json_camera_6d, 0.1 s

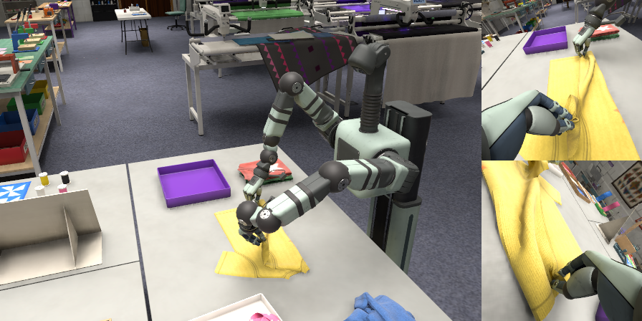R 54 177 1642, 7 88 46, -79 33 -52, 0, tips 13 34 104, 15 46 105, 6 38 53, -9 36 47. L 65 249 1330, 57 65 51, 65 3 -76, 0, tips 13 -33 106, 19 -43 106, 3 -42 107, -10 -38 102. Base. Camera 893, -3 -90 -44
{"right": {"position": [0.054, 0.177, 1.642], "rotation": [0.615, 0.329, -0.717, -0.786, 0.332, -0.522], "gripper": 0.000, "thumb": [0.013, 0.034, 0.104], "index": [0.015, 0.046, 0.105], "middle": [0.006, 0.038, 0.053], "ring": [-0.009, 0.036, 0.047]}, "left": {"position": [0.065, 0.249, 1.330], "rotation": [0.508, -0.762, 0.401, 0.647, 0.030, -0.762], "gripper": 0.000, "thumb": [0.013, -0.033, 0.106], "index": [0.019, -0.043, 0.106], "middle": [0.003, -0.042, 0.107], "ring": [-0.010, -0.038, 0.102]}, "base": [0.000, 0.000, 0.000]}

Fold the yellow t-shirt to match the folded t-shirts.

{"right": {"position": [0.055, 0.174, 1.641], "rotation": [0.615, 0.329, -0.717, -0.786, 0.332, -0.522], "gripper": 0.000, "thumb": [0.014, 0.044, 0.101], "index": [0.015, 0.036, 0.101], "middle": [0.006, 0.038, 0.053], "ring": [-0.009, 0.037, 0.048]}, "left": {"position": [0.068, 0.246, 1.329], "rotation": [0.514, -0.755, 0.406, 0.651, 0.035, -0.759], "gripper": 0.000, "thumb": [0.014, -0.050, 0.100], "index": [0.017, -0.034, 0.103], "middle": [0.004, -0.036, 0.104], "ring": [-0.010, -0.038, 0.102]}, "base": [0.000, 0.000, 0.000]}
